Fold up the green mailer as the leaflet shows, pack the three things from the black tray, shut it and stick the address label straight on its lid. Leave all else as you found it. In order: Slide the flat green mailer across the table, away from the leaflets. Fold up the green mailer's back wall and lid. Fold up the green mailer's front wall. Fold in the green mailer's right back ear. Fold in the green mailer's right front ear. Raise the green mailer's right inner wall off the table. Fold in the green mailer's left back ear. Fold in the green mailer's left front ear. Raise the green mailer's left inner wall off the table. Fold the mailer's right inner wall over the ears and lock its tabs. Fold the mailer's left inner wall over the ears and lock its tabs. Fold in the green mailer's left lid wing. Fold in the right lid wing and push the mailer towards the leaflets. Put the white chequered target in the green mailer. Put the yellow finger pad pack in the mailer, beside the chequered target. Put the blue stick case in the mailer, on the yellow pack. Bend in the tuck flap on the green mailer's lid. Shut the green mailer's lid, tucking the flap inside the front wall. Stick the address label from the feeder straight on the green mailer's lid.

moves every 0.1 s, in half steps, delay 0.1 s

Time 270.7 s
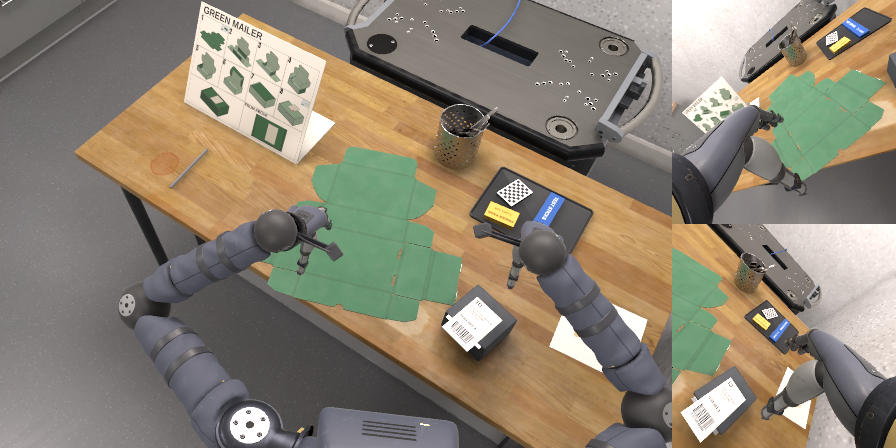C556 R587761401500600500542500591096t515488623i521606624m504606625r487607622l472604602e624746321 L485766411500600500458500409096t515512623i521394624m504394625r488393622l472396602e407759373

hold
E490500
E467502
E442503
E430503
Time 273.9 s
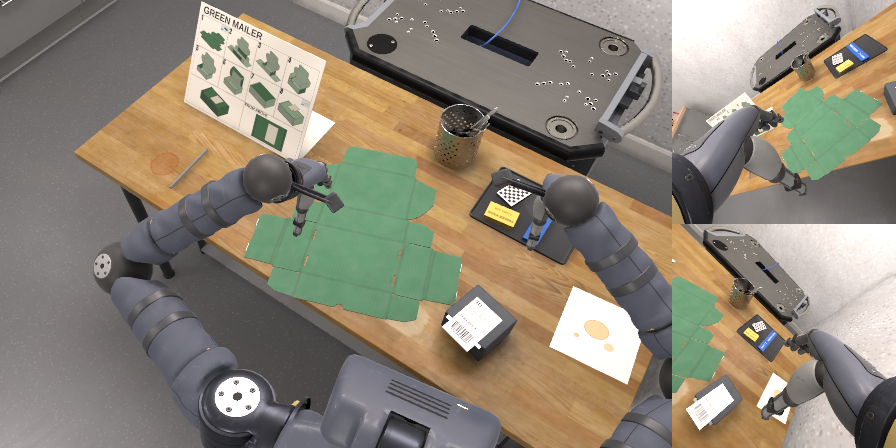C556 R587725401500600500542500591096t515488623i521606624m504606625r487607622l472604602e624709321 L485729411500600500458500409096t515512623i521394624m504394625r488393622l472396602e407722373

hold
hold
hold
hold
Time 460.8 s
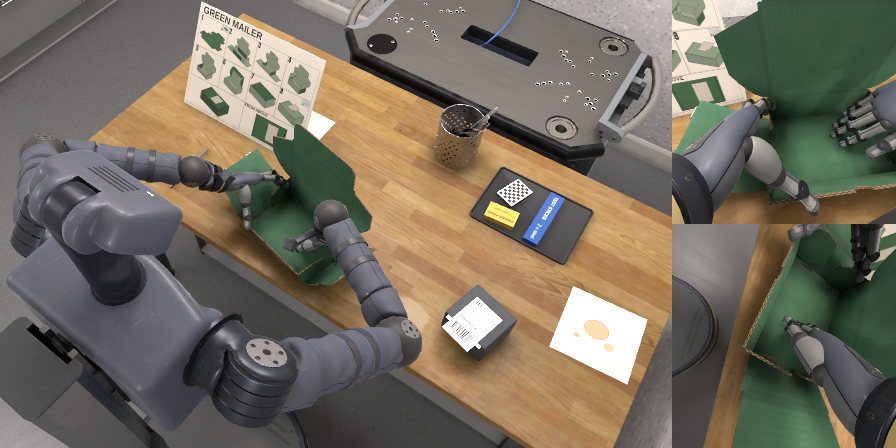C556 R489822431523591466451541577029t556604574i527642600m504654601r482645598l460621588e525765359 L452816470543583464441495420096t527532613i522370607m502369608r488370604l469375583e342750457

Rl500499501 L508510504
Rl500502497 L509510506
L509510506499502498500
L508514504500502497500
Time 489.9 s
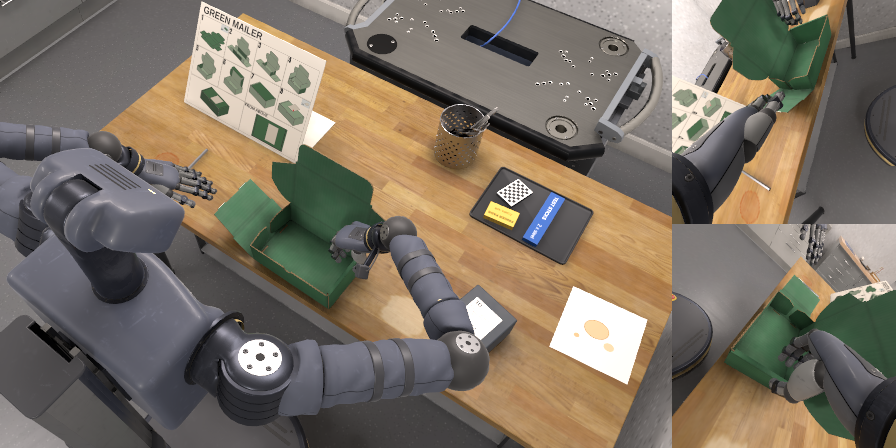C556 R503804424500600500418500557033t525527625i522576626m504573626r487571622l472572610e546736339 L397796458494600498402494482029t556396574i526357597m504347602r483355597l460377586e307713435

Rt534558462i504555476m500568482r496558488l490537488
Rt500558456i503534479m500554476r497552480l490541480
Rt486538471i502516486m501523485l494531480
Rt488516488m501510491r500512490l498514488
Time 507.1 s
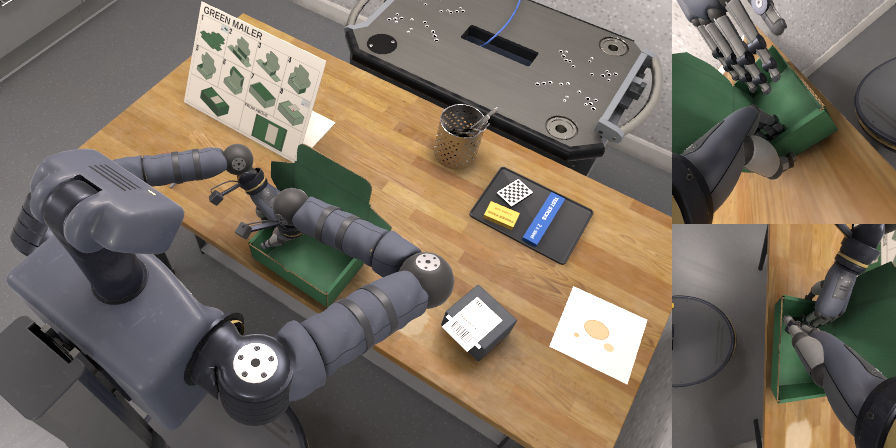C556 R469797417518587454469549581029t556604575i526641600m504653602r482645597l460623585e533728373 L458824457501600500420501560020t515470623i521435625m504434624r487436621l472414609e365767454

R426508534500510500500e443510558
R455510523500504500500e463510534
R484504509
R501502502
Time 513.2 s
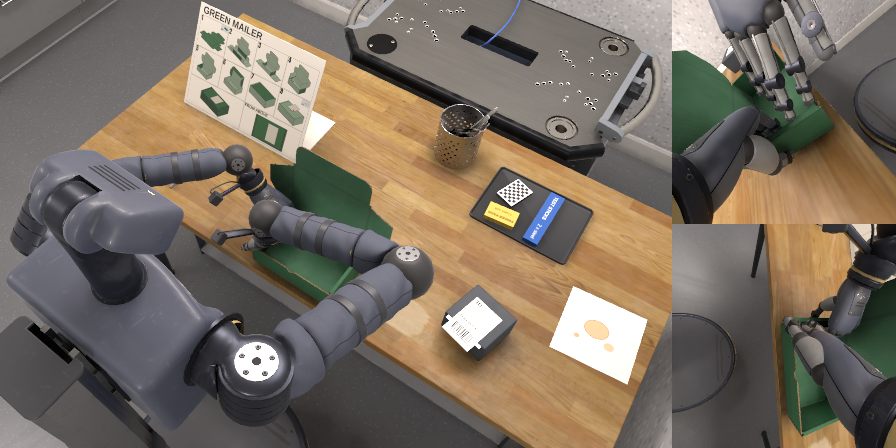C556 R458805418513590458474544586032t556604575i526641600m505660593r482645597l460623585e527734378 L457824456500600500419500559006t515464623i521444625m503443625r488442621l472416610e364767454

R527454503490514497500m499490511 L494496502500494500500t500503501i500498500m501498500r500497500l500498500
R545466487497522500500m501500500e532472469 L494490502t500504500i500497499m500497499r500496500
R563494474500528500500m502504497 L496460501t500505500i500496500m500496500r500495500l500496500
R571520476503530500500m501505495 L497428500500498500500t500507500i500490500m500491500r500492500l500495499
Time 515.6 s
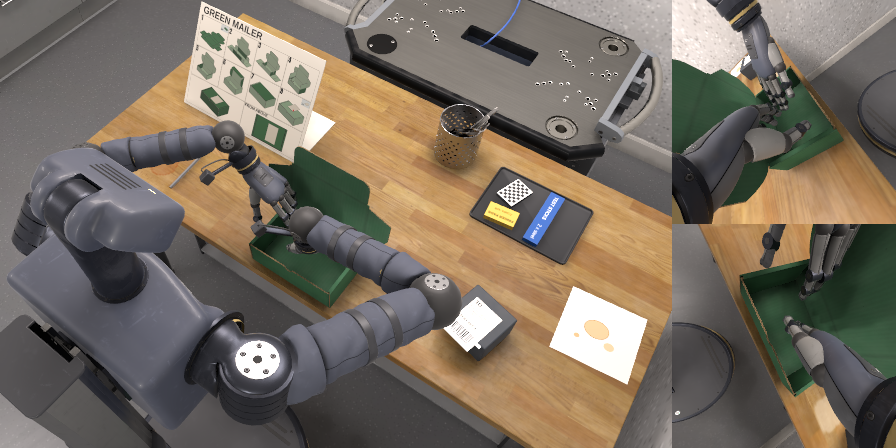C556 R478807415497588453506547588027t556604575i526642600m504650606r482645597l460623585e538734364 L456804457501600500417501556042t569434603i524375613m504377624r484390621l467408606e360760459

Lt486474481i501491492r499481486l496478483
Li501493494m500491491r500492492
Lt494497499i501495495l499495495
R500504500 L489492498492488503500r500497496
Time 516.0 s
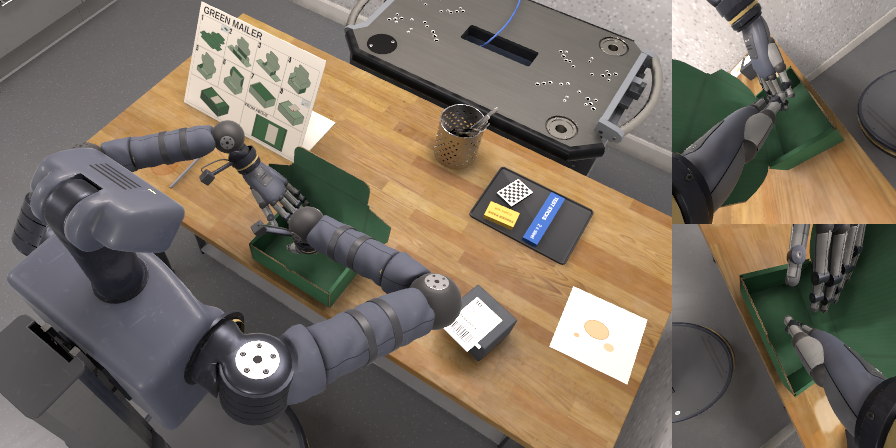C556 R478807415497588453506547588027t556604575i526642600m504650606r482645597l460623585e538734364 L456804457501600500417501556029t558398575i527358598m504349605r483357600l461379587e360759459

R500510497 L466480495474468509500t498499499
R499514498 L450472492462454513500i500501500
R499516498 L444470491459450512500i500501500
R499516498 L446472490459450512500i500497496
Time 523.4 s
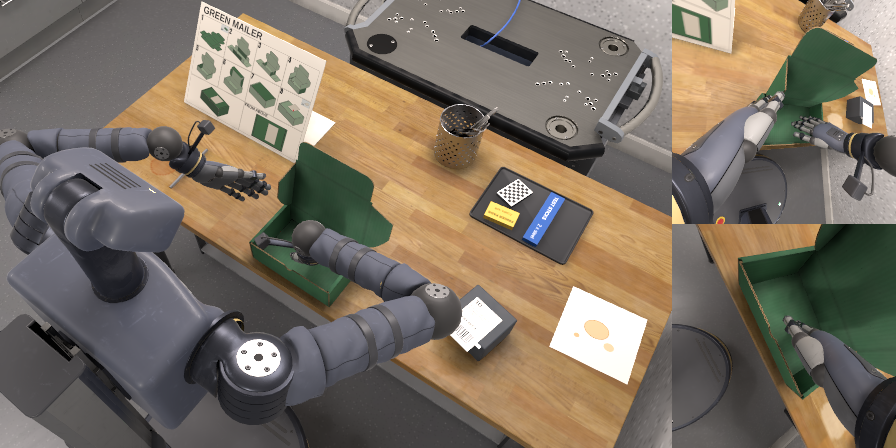C556 R480812414496590456507544589024t556604575i526642599m506643612r482645597l460623585e539736360 L446778442549549428454444431030t555396574i527356597m505347602r483355597l460377585e330742453

R542424470503512515500m498509491 L483518463534548523500
R541432471504522522500i501502497m499505495 L493522473535548521500
R540440474504532529500 L503526480534548523500
R538448477504540536500 L513530488534548523500
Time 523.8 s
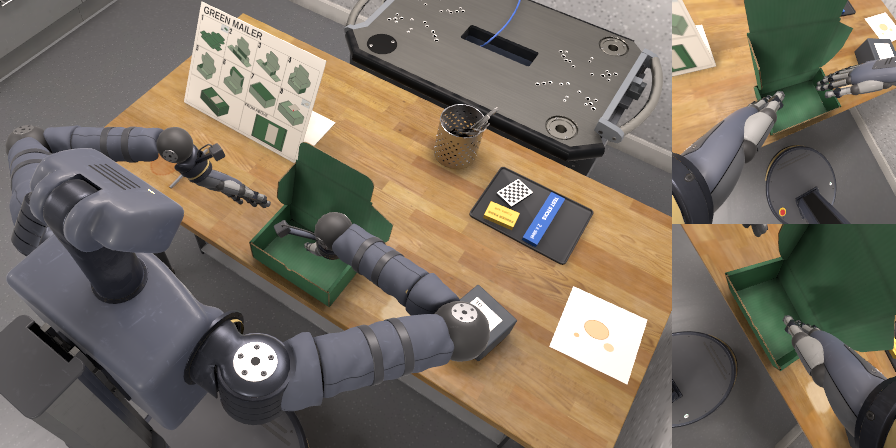C556 R488795408484590459511543590029t556604575i526642599m504653603r482645597l460623585e547727345 L440783435512572432438452438030t555396574i527356597m504346602r483355597l460377585e338745458

R536452479505546541500i500502497 L520534493534548523500e587516528
R537458483506548543500 L525538497532546521500e589512524
R539464489506548543500 L532542499531542519500
R545472497506548545500 L535548497527536517500
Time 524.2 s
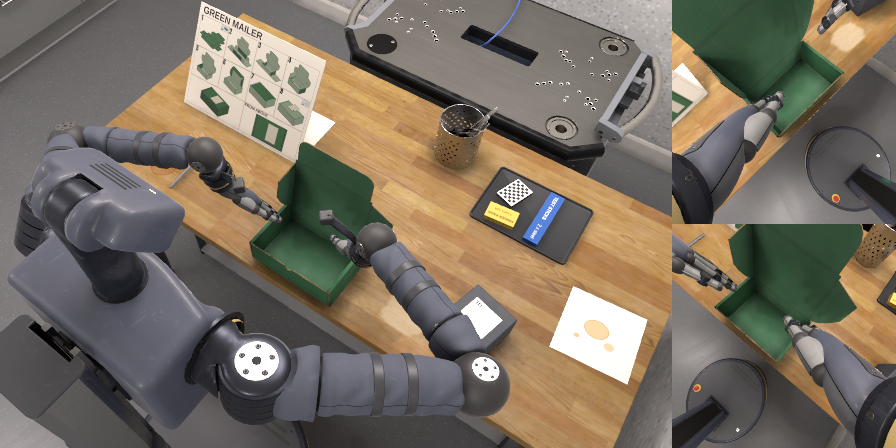C556 R495784404447581475527545585029t556604575i527641600m504653602r482645597l460623585e550725322 L443791434478586454426454451030t555396574i527356597m504346602r483355597l460377585e357749464

R552480507507550544500 L535554494522532514500
R557490518506548543500 L536562491517524510500
R560496528506548543500 L535566490512516506500
R557502538505544538500 L529568489507508503500
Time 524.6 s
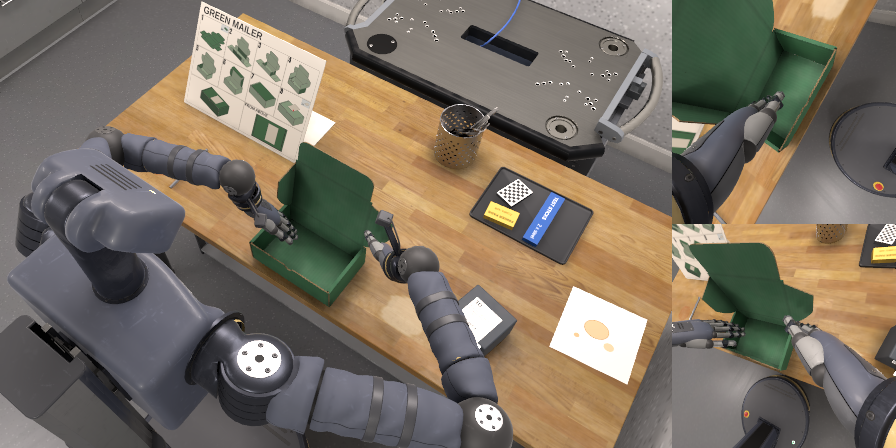C556 R505779406419559503541552575029t556604575i526641600m504653602r482645597l460623585e548726307 L450803434460588476420453461030t555396574i527356597m504346602r483355597l460377585e374753464

R551506547505538534500 L525568490
R536510563503528525500e505518534 L516566491
R519514575502518516500e508516559 L504560492
R506510560501510509500 L499540496
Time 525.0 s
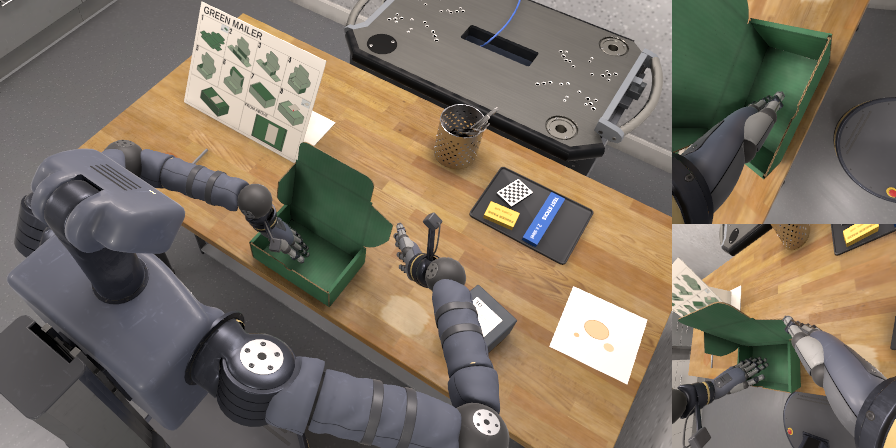C556 R516779418412536529546561564029t556604575i526641600m504653602r482645597l460623585e547730309 L455818432457588480420453463030t555396574i527356597m504346602r483355597l460377585e380760460

R502504526
L496514501
hold
Lm500502502
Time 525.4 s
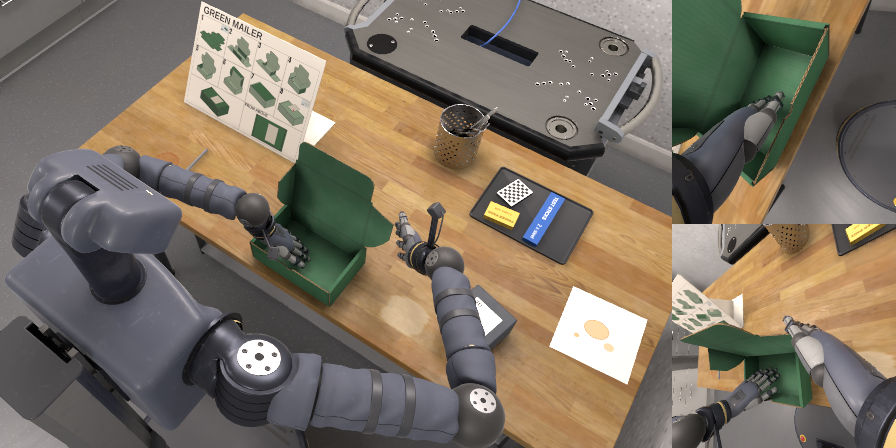C556 R516780426411533533546563563029t556604575i526641600m504653602r482645597l460623585e548731315 L456822431461590482418457462030t555396574i527356597m504345600r483355597l460377585e379762459

Lm501502502
R501502504
hold
R502504503 Lm501502503
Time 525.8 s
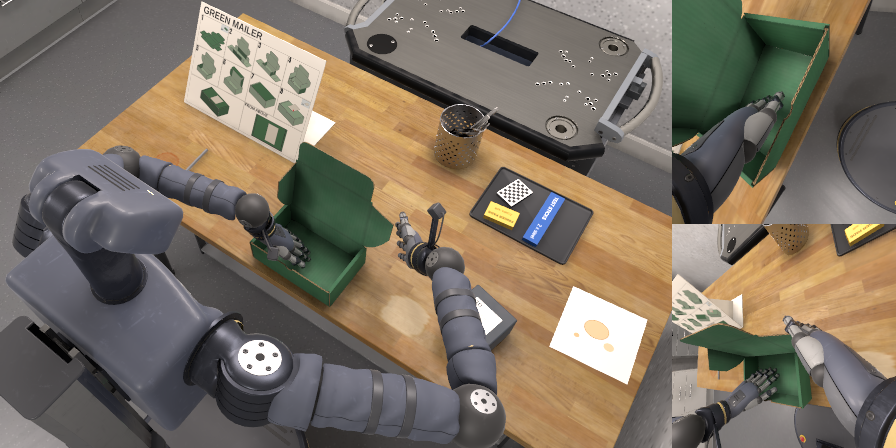C556 R516780426412533533547562563029t556604575i526641600m504653602r482645597l460623585e548731315 L456822431461590482418457462030t555396574i527356597m504346601r483355597l460377585e379762459

hold
hold
R490498497500502500500
R476494490 Lm501502503
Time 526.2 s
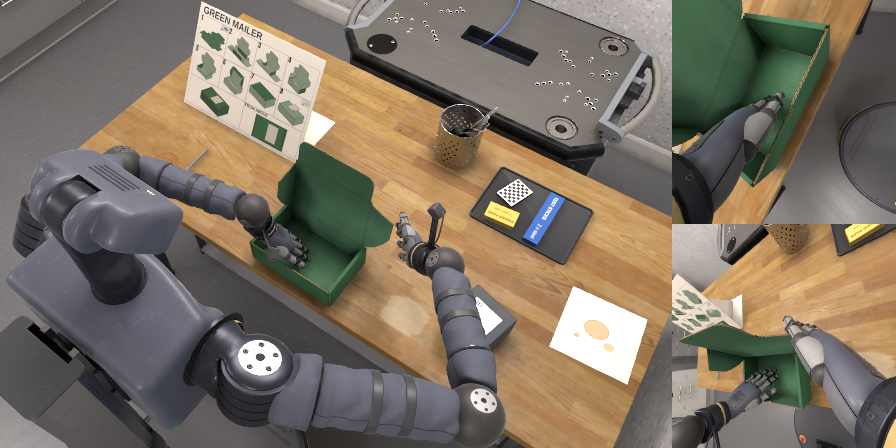C556 R517780426412533533547562563029t556604575i526641600m504653602r482645597l460623585e548732316 L456822431461590482418457462030t555396574i527356597m504346602r483355597l460377585e379762459

R460490475
R447490461i500502497 Lm501501501
R445492461500502500500 Lm501501501
R448496469500504500500i501502497 Lm501502502
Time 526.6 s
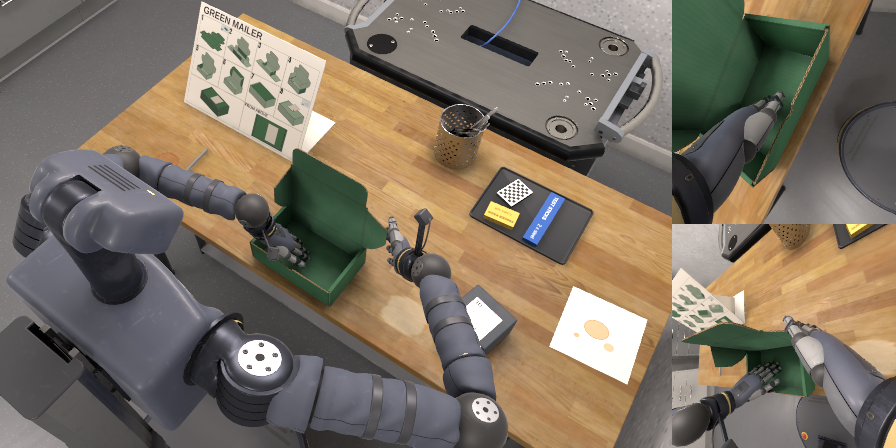C556 R508778420412533534548562562029t556604575i526642599m504653602r482645597l460623585e548729310 L456821431461591482418458462030t555396574i527356597m504347603r483355597l460377585e379762459

R444500481498510501500i501502496 Lm501501501
R443500492498514501500 Lm501501500
R443496507501508502500r501499501
R444494518i500502496m500498503r503499501 Lm501500499
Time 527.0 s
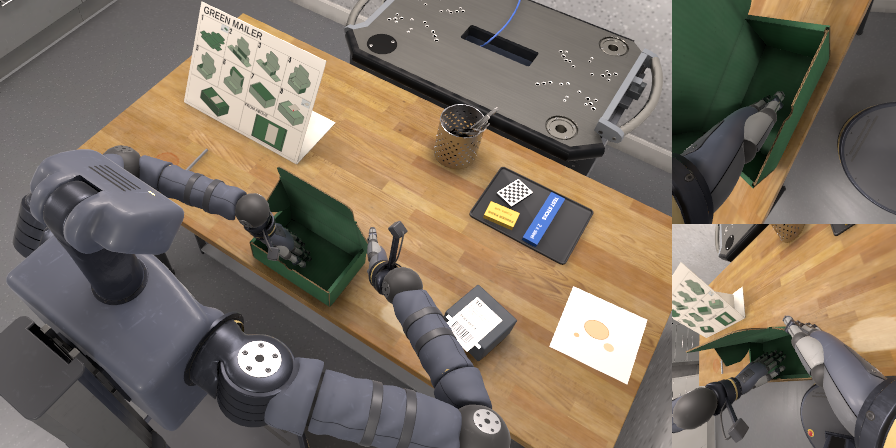C556 R497778415415534541553562558030t556604575i527642599m504655600r480646596l460623585e547727306 L456821431462591483418458462029t555396574i527356597m504348604r483355597l460377585e379762459

R448496527i500501497 Lm502500499
R453498534i500497502m501497504r505501499e505516548 Lm503500498
R464500543i502499499r501500500e504514556 Lm503500498
R477500551i502497502m500500499 Lm503499497
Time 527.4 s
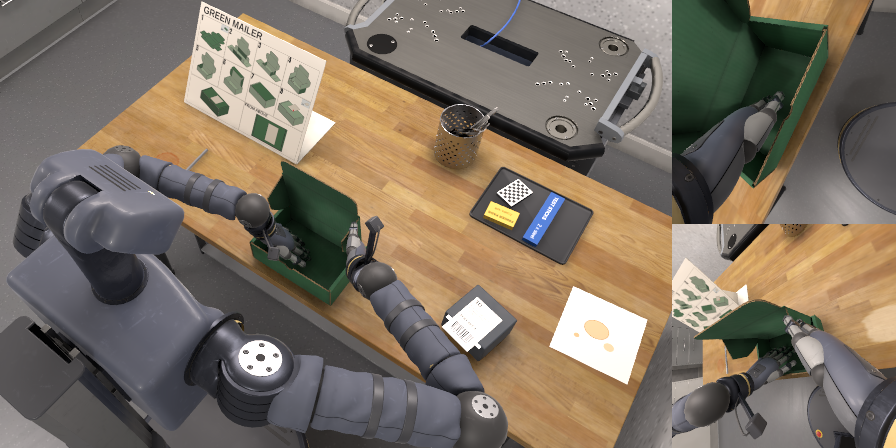C556 R487777419416533542553562557031t556604575i525645595m504653602r483645597l460623585e548731314 L456821431461591483418458461029t555396574i527356597m503348603r483355597l460377585e379762459

R495502558i503501496r499500500 Lm503498496
R507504564i503502495m500501499 Lm503498495
R517508564i503502494 Lm503497494
R523512560i502499498 Lm504498495
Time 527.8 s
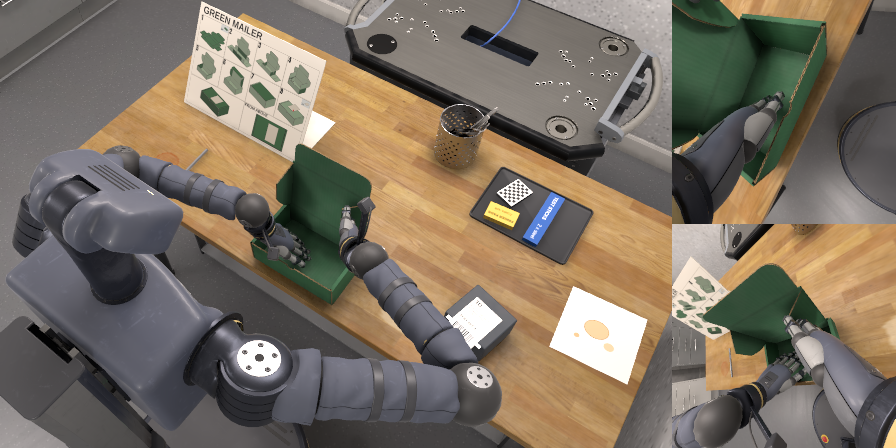C556 R485777431415533542553562558030t556604575i527644595m504653602r483645597l460623585e548733326 L456822432461590482418457461031t555396574i527356597m504344599r483355597l460377585e379762459

R526516550i502500498 Lm503501498
R525518541i501501498e497496534 Lm503503502
R516512525i500501500e498496524 Lt499500500m503505506
Ri498499504 Lm502504507r500500501
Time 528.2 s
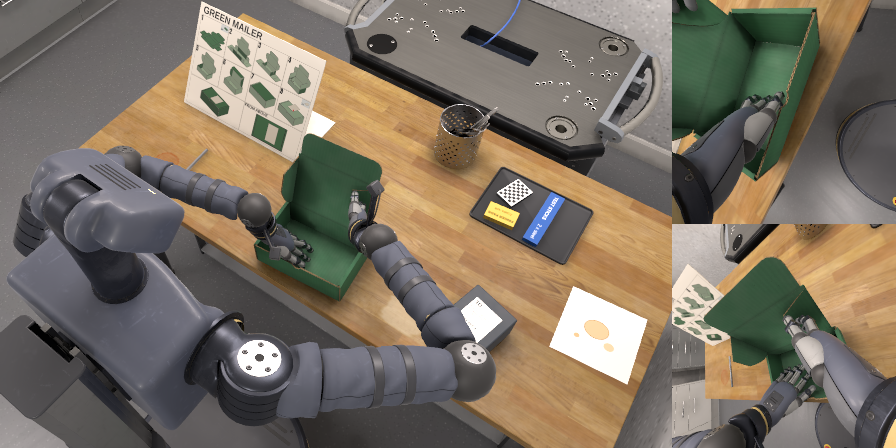C556 R490780442415533541552562558030t556604575i529644592m504653603r483645597l460623585e548733335 L456822432459589481419455462032t555396574i527356597m505341591r483355597l460377585e379762459

Lt499500501i500503503m501505508
R498500494500500500500i498498504m500502497 Lt501500501i500501500m501505508
R487492462i499498503 Li500499499m501506509r500499499
R478484429i500499502m500503496 Lt501500500r500499498
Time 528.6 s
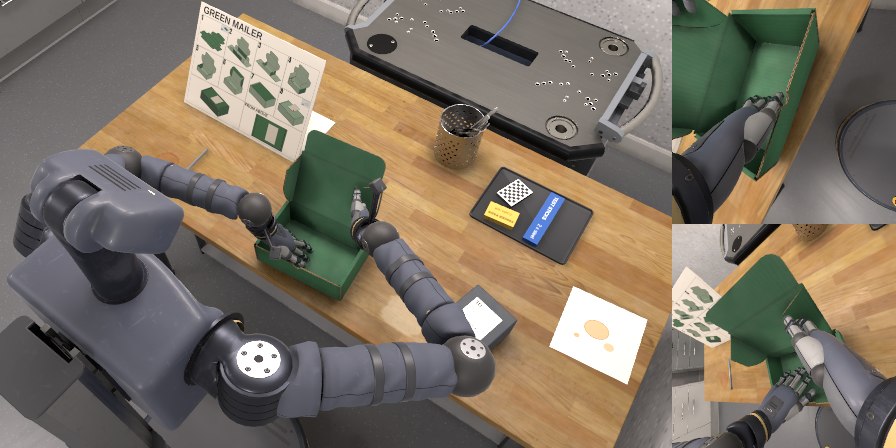C556 R490780443415533542553562558029t556604575i527643596m504651604r483645597l460623585e548733335 L456822432460590481419455462031t554396575i527358599m505341593r483355598l460377585e379762459

R486482412i500499501 Lm501507510
R504486410m501500500 Lt501500500m501507510
R528492416i501500500m500499501 Lt501500500m501508510r500499498
R541496426i500502499 Lt501500500m501508510
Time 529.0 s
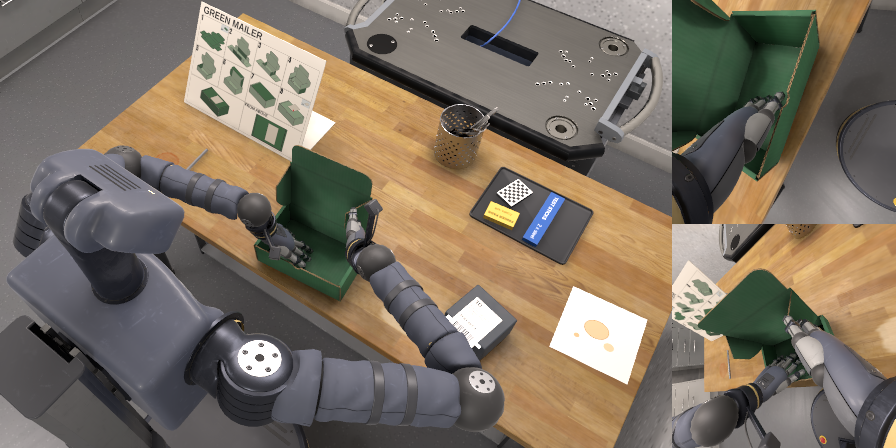C556 R489777426416533542553562557029t556604575i526641598m504654601r483645597l460623585e549731319 L456822432460590482419456462032t556396575i527356597m505341595r483356599l460377585e379762459

R530498456 Lm501508510
R511500485i500501499 Lt501500500m501509511
Lm501510511r499497497
Lt499499500m501511513
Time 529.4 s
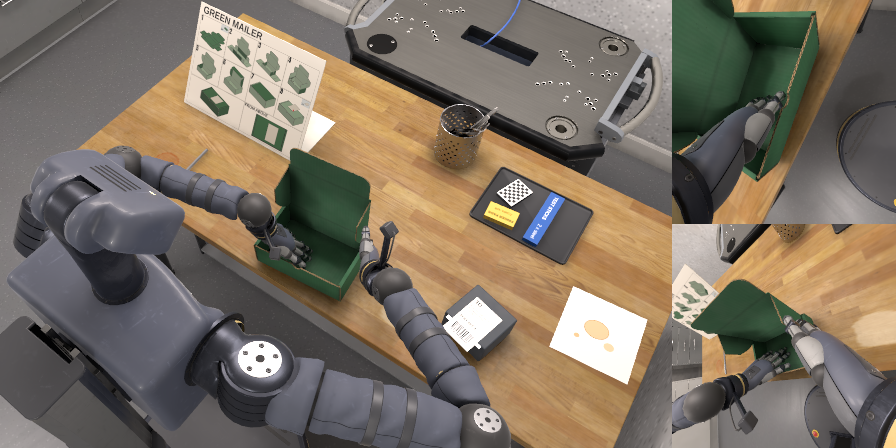C556 R495776415415533542553562558030t556604575i526643597m504653602r483645597l460623585e547727307 L456822432460590482419456462032t557397575i527356597m504342596r483357601l460377585e379762459

Lm501511513r499497496
Lt501500500m500512513
R499500498 Lt501500500m500514515r500500499
Lm501515515r500501501
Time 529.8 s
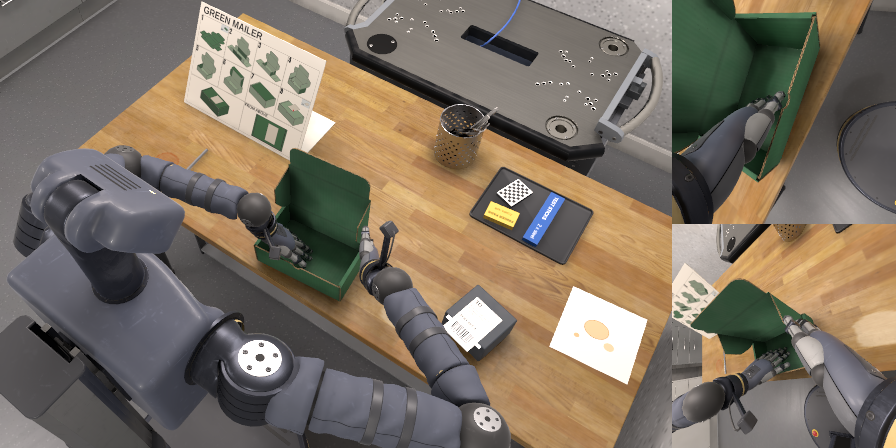C556 R494776415415533542553562558030t556604575i527643597m504653602r483645597l460623585e547727307 L456822432461590482418457462031t557396574i527356597m504344598r482354597l460377585e379762459

Lt498499500m501514515
Lm501514514
hold
Lt501500500
L490512497
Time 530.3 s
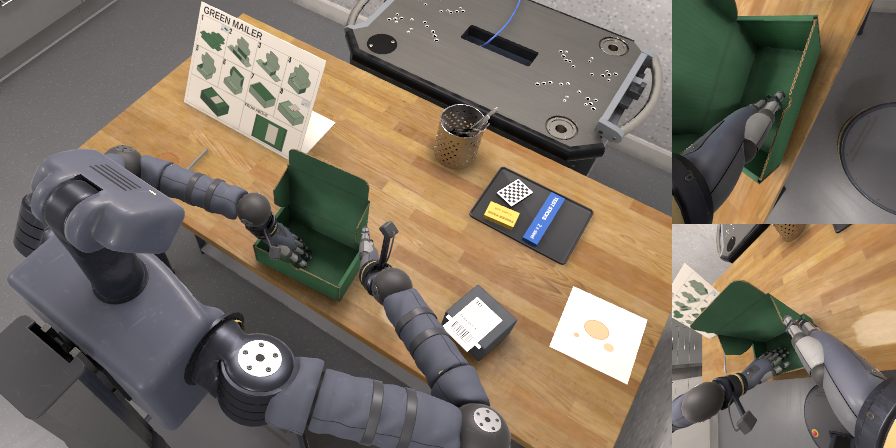C556 R494776415415533542553562558030t556604575i527643597m504653602r483645597l460623585e547727307 L457822432461591482418458462030t556396574i527356597m504346602r482355598l460377585e379762459

L490518497t499500500
L489520495t497499500
Lt496499500
Lt499499500
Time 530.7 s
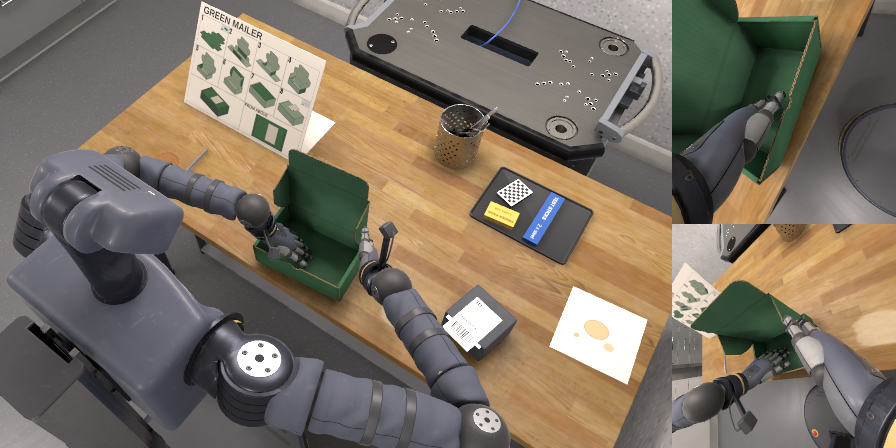C556 R494776415415533542553562558030t556604575i527643597m504653602r483645597l460623585e547727307 L457822432463591483417459462030t556396574i527356597m504347602r482355598l460377585e379762459

hold
hold
R510496480500492480500 L498510504492502513500
R520494459504484460500 L508506511
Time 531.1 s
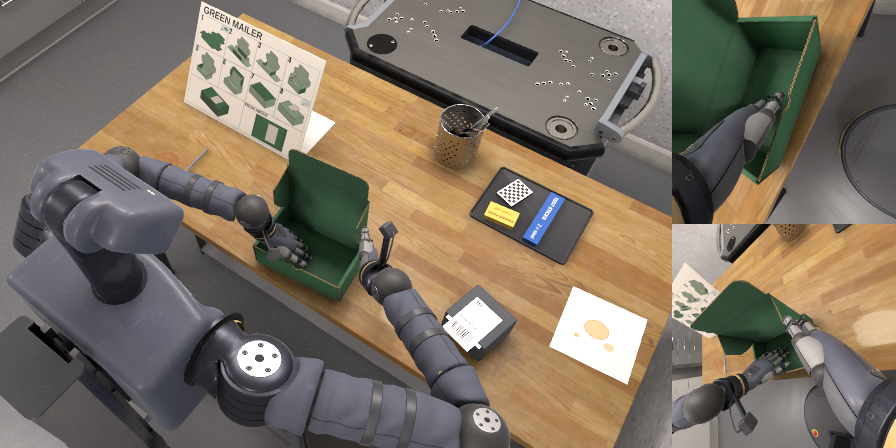C556 R494776415415533542553562558030t556604575i527643597m504653602r483645597l460623585e547727307 L457822432463591483417459461029t555396574i527356597m504347602r482355598l460377585e378762459

R526494451503482453500 L522506521492502513500
R530498456503482453500 L534510530m500509508
R536504464503482453500 L541516540495502514500m500505504
R543508471502482454500 L546520543493504515500m498497498e554488500
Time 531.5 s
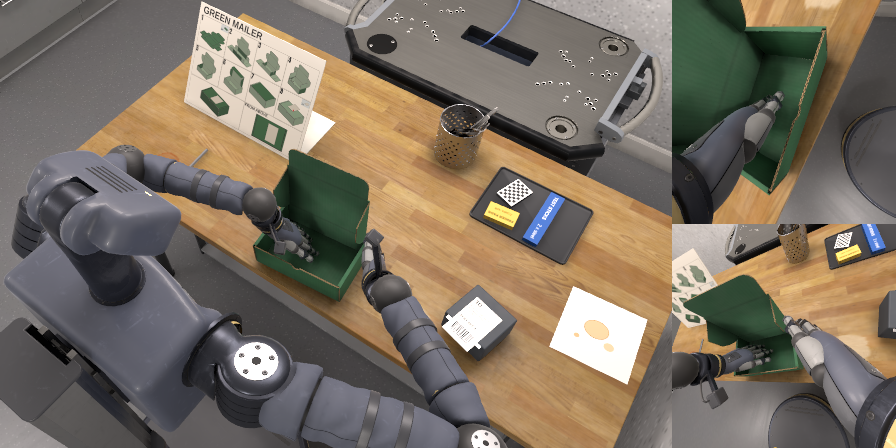C556 R499776404426558533562541566030t556604575i527643597m504653602r483645597l460623585e545723298 L462820435463591484416459463021t555396574i527356597m506363617r482355598l460377585e383761459

R551514478502482454500 L546522546492504513500m497491494
R556518482502482454500 L546524546m496483489
R557522483502482454500 L544524544494502512500m496480486
R558522485503482453500 L543522543494502512500m497485488
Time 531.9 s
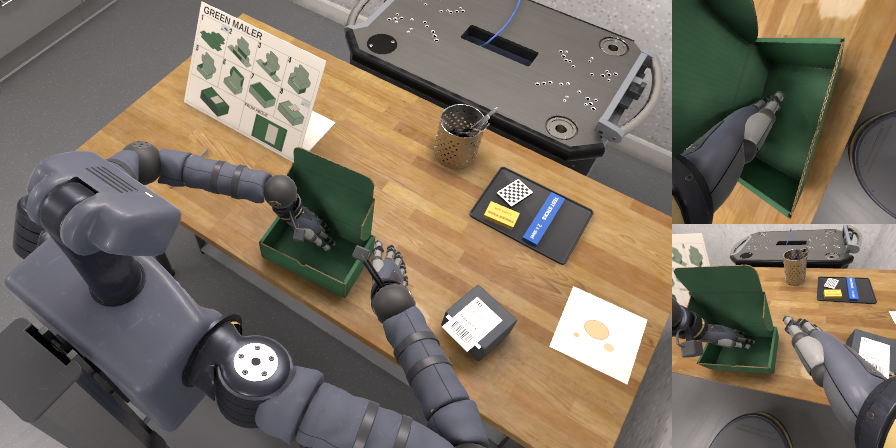C556 R510779398447581526563517576030t556604575i527643597m504653602r483645597l460623585e543721291 L472820444462591485415459466020t555396574i527356597m506365618r482355598l460377586e392759459

R558522485503482453500 L544516540494502512500m498492493
R557522483503482453500 L544514540495502511500m497493493
R559524482503482453500 L546512540497502510500m497494493
R559524482503482453500 L546510540496502508500m498495493
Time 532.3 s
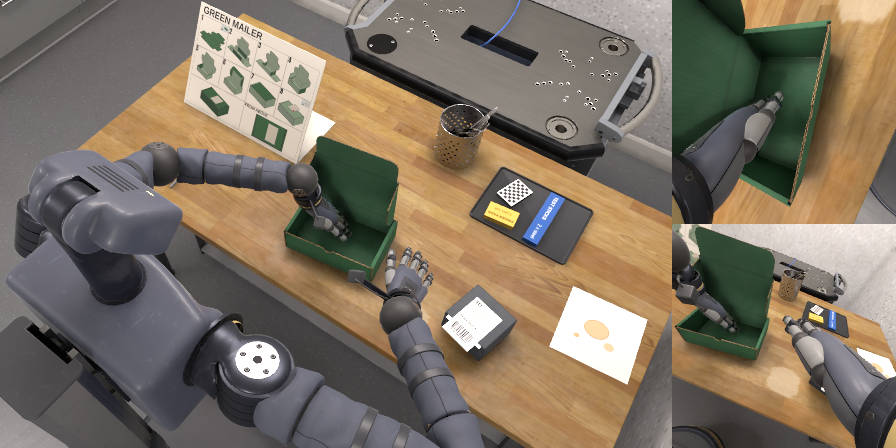C556 R523784394475594523554494584030t556604575i527643597m504653602r483645597l460623585e541720286 L482821452460590485415457469029t555396574i527356597m504348604r482355598l460377586e402757457

R556524482503482453500 L546508540496502508500m498497496
R550522484503484456500 L544506537497502507500
R532514489501490474500 L526504523m499499498
R512506496 L509504509498500504500m499500500
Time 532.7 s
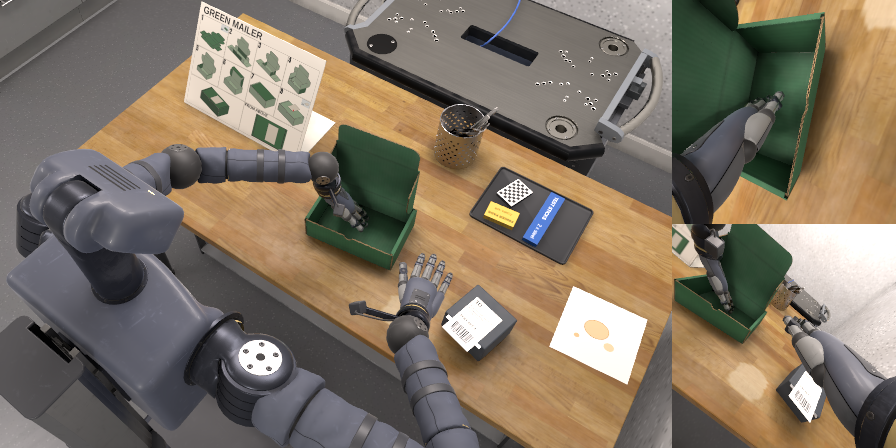C556 R536788390506597524537476590030t556604575i527643597m504653602r483645597l460623585e538720282 L492822460458589486415455471031t555396574i527356597m503342596r482355598l460377586e414754453

R501502502499500498500 Lm500500501
Lm500501502
L498504501m500502504
Lm500506507
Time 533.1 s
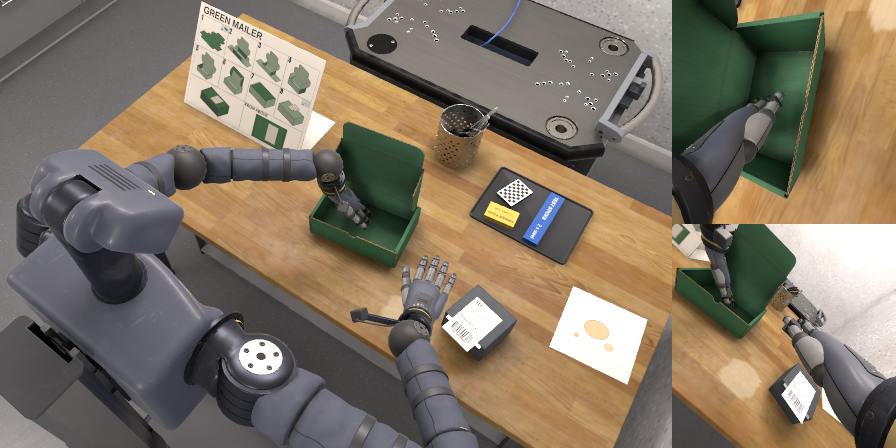C556 R538789389509597524534474590030t556604575i527643597m504653602r483645597l460623585e538720281 L494822461458589486415455471032t555396574i527356597m503341595r482355598l460377586e415754452

Lm500506508
Lm501506507
R501500504 Lm501507508
Lm501505506
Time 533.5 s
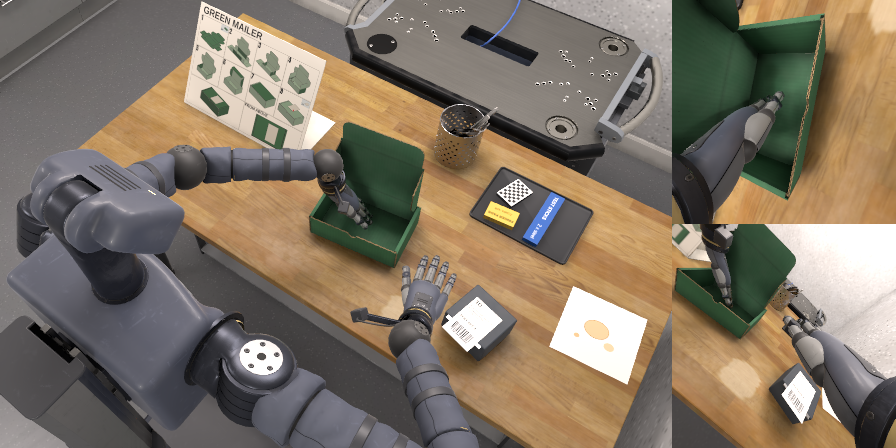C556 R538789389509597524534474590030t556604575i527643597m504653602r483645597l460623585e538720281 L494821461458590486415456471030t555396574i527356597m503344599r482355598l460377586e415754452

hold
Lm501508507
Lm501504503
R501502502 L494510502m501508507
L495514504m501503501
L503516508
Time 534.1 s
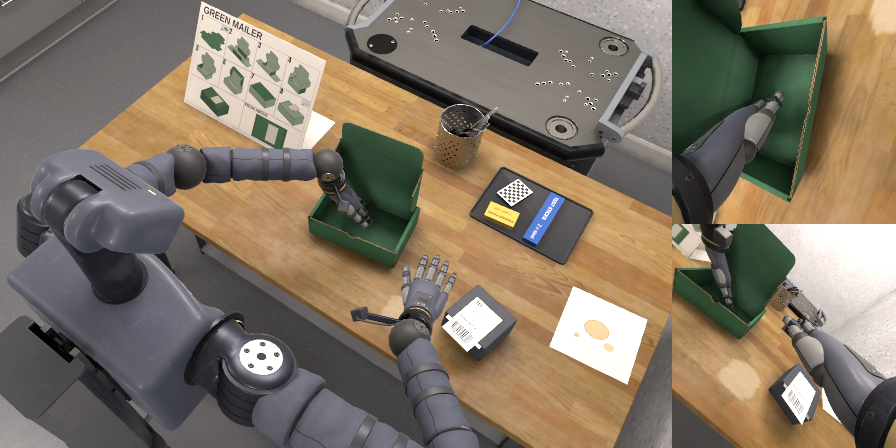C556 R538789389509597524534474590030t556604575i527643597m504653602r483645597l460623585e538720282 L495821462459590486415457471029t555396574i527356597m504347603r482355598l460377586e415754453

L513516518m500503500
L522514526
L525514528m498498497e564474469
L519504523m497497497e553470474
